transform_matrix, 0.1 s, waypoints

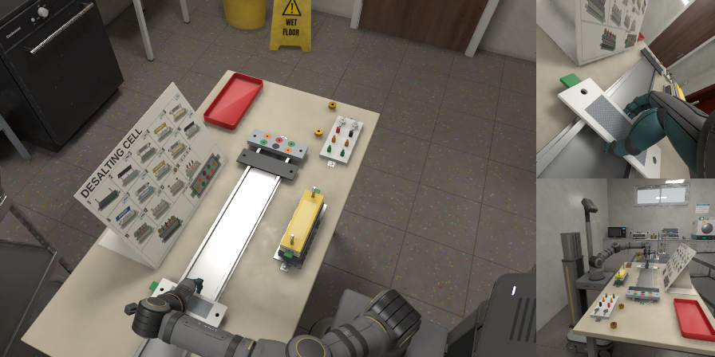R 523 134 26, 0 -1 -100, 0 -100 1, 51, tips 13 6 105, 17 69 105, 3 69 105. Base. Camera 190 391 1033, 24 -54 -80, -92 -40 0
matrix: 1.000 -0.003 -0.003 0.523 -0.003 -1.000 -0.006 0.134 -0.003 0.006 -1.000 0.026; gripper: 0.051; thumb: 0.013 0.006 0.105; index: 0.017 0.069 0.105; middle: 0.003 0.069 0.105
base: 0.000 0.000 0.000

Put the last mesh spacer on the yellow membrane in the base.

matrix: 1.000 -0.003 0.005 0.522 -0.003 -1.000 -0.006 0.134 0.005 0.006 -1.000 0.055; gripper: 0.037; thumb: 0.013 0.021 0.104; index: 0.017 0.062 0.104; middle: 0.003 0.063 0.104
base: 0.000 0.001 0.000
